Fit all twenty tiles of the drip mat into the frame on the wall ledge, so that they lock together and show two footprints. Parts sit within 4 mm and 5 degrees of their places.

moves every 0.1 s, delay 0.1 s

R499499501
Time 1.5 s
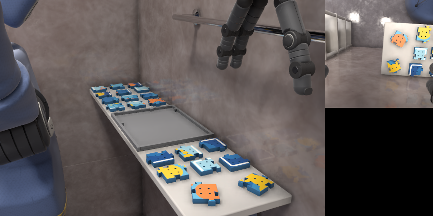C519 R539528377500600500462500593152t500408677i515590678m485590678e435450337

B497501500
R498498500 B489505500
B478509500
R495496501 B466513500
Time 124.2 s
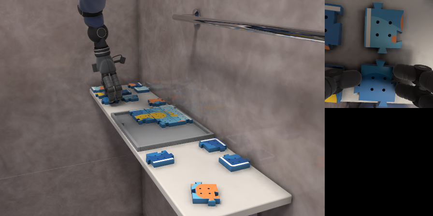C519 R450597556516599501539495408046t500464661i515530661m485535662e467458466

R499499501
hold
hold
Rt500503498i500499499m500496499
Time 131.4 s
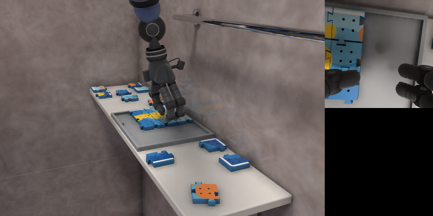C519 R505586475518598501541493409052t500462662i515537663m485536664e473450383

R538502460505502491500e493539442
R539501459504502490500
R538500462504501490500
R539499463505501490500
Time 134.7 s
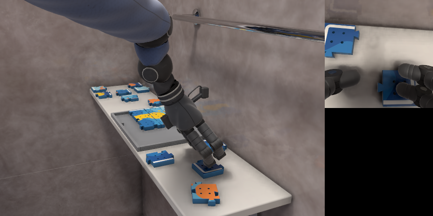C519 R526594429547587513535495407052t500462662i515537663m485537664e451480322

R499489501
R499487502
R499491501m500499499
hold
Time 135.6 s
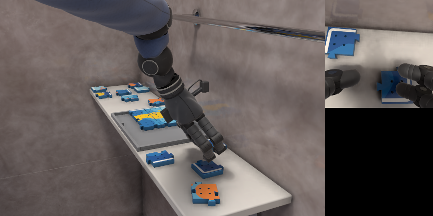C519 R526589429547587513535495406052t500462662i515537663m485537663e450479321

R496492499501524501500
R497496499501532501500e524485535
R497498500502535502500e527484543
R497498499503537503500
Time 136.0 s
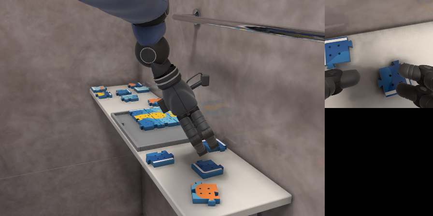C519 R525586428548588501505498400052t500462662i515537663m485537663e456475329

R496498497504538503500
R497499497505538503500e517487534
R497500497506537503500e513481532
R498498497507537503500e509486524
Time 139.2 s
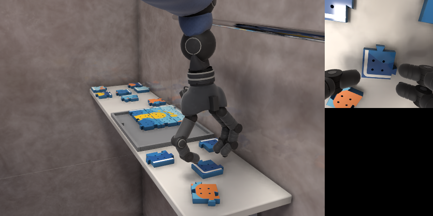C519 R527590418512599491589493544052t500462662i515537663m485537663e462474338

R499501501499501500500e502498504
hold
hold
R499498500500500500500
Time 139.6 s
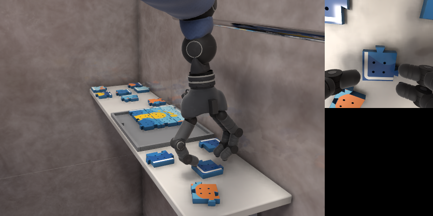C519 R526592418511599489591494541052t500462662i515537663m485537663e463473340

hold
R499498500
R499498499
hold
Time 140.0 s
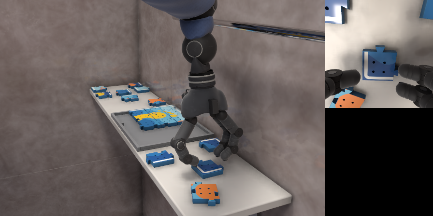C519 R527592418511599490591494541052t500462662i515537663m485537663e463473340

hold
hold
R498502501
R498506500
R499508500499500499500
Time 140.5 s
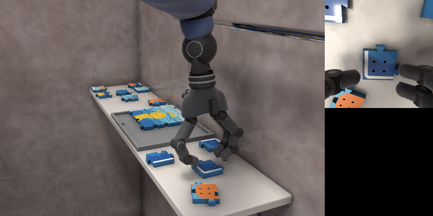C519 R526592418511599490591494541052t500462662i515537663m485537663e463473340

R499508500
R499507500
R499505499
hold
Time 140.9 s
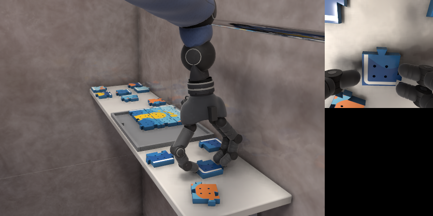C519 R526596417511599489591494541052t500462662i515537663m485537663e464475341

R499499500
hold
hold
Rt500508496i500492497m500492497
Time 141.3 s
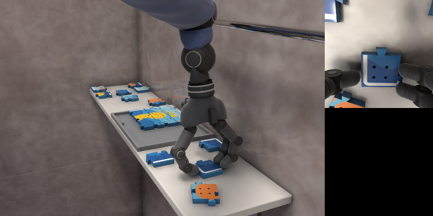C519 R527597417512599489591494541052t500462662i515537663m485536663e464475340

Rt500512496i500488497m500488497
Ri500489497
R499499501t500498501i500502500m500502500
Rt500499500i500499499m500505500
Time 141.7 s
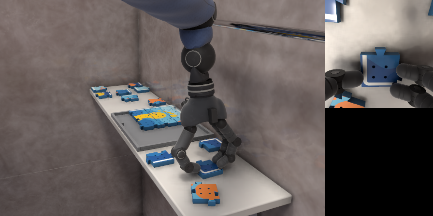C519 R527597417512599489591494541041t500467661i515534662m485526661e463475340

Rt500501500
Rt500503497i500497498m500500498
hold
hold
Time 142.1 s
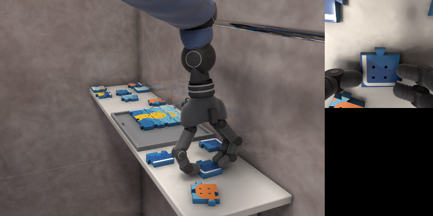C519 R527597417512599489591494541044t500465660i515534661m485531660e464475341

Rt500503498m500499499
Rt500504498i500496498
Ri500495498
R499497501
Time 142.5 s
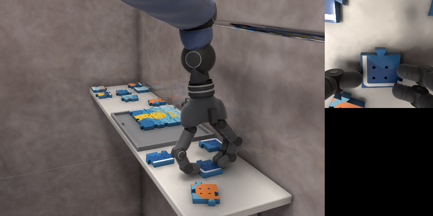C519 R527597417512599489591494541044t500466659i515534661m485530659e464475340

Rt500506498i500492498m500497500
R499497501
R499497501t500507498m500496500
R499495501t500508498i500490497
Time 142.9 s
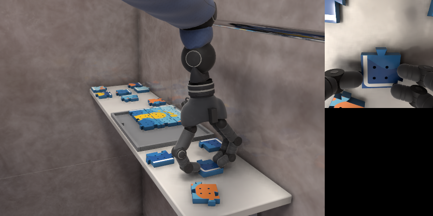C519 R527597417512599489591494541042t500466659i515535661m485528659e464475341

R499494501m500497499
R499492501t500508497i500488496
R499490501
R499488501t500509496i500486495m500498499
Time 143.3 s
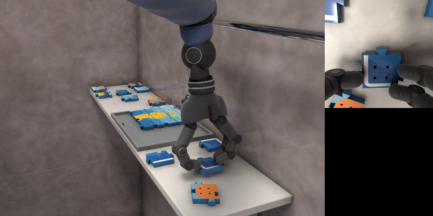C519 R527594418512599489591494541040t500467659i515535662m485525658e463475341

R499488501
R498491500
R498495500e500497501
hold
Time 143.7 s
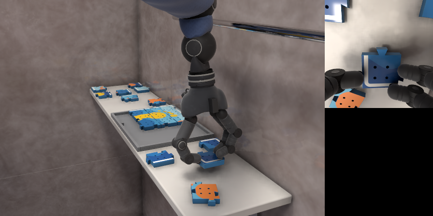C519 R527591418512599489591494541039t500467659i515535662m485523657e463473340

hold
hold
R498493502500498500500
R497489504500494500500
R492490510500485500500
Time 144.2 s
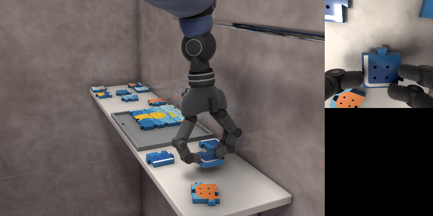C519 R527590418512599489591494542039t500467659i515535662m485523657e463472340

R486495517500475500500
R483498522501468500500e498498498
R481498525501463500500
R480498526501462500500
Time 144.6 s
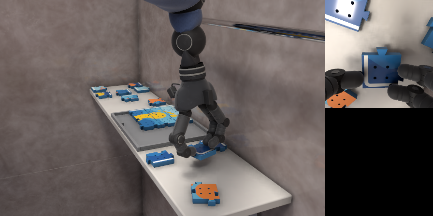C519 R522588424514599493572494569039t500467659i515535662m485523657e462470339

R480499525501462500500
R482499525501462501500e499500498
R482498525501463501500e500497501
R481497526501462501500t500510496i500485494m500499500e501499502
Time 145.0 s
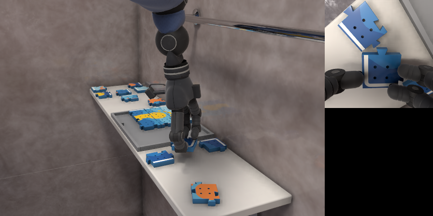C519 R514588435515599503524494597039t500467659i515535662m485523657e461470338

R480498525501462501500e502500504
R481498525501463501500e503499506
R481498525501463500500e504498508
R482498525501462500500e505498510
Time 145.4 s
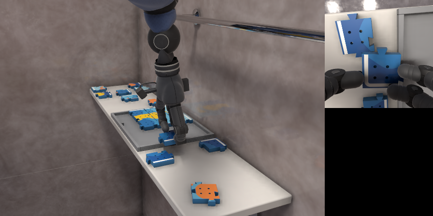C519 R507588446510599511469493595039t500467659i515535662m485522657e462468341

R483497526500462501500e507496513
R483498525500462501500e508496517
R483498525500462501500e509495519
R482498525500462501500e510494523
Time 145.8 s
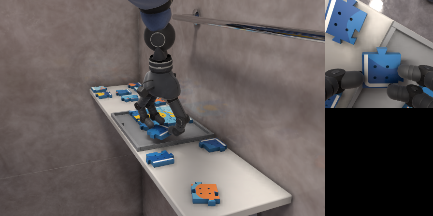C519 R499588457502599514423493564039t500467659i515535662m485522657e465465348

R482497526500462501500e510492526
R481498527500462501500e510491528
R482498527500463500500e510491530
R482499528500463500500e511491535
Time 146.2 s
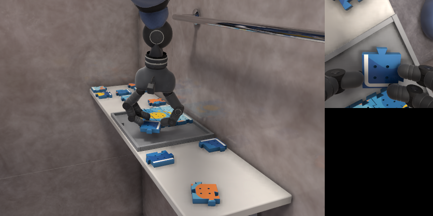C519 R492588468493599513401492512039t500467659i515535662m485522657e469461359

R481500528500463501500e510490538
R481498528500462501500e509489541
R481496527500462500500e507488542
R482496528500462500500e506488545
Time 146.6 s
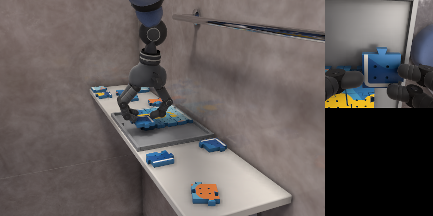C519 R484588479487599507410491458039t500467659i515535662m485522657e474456376

R482498528500463500500e504488547
R482499527500463500500e502488547
R481500526500463500500e500488547
R480500525500463500500
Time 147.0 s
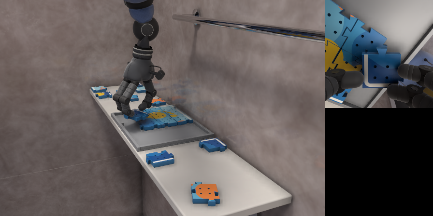C519 R477587491485599499446491416039t500467659i515535662m485522657e475450396

R479499526500462499500
R480498526500463499500
R481498525500464500500
R485500520500470500500e492488538
